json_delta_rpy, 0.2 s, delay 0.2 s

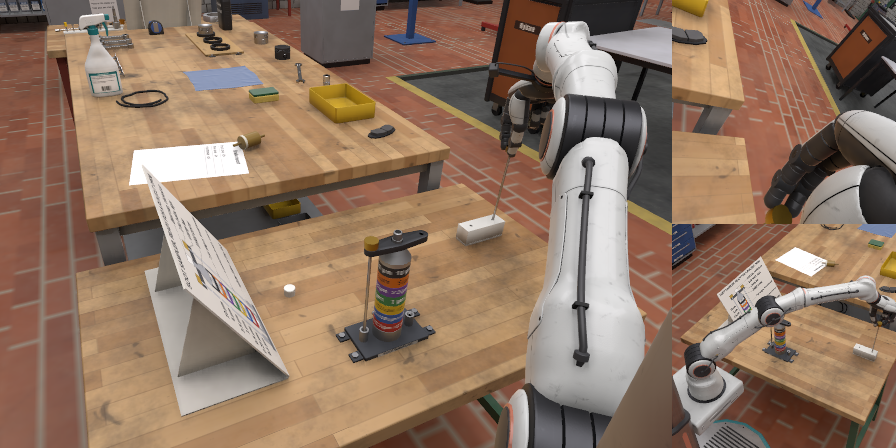R 764 -475 254, 0 0 -100, 86 -50 0, 15, tips 21 50 176, 34 84 178, 9 88 177, -14 59 81, -31 59 73. Base. Camera -100 295 725, 78 -30 -55, -34 -94 3

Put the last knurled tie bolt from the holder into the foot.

{"arm": {"position": {"x": -1.6, "y": 1.9, "z": 18.7}, "rotation": {"roll": 0.0, "pitch": -0.1, "yaw": 0.2}, "grip": 0.00}}
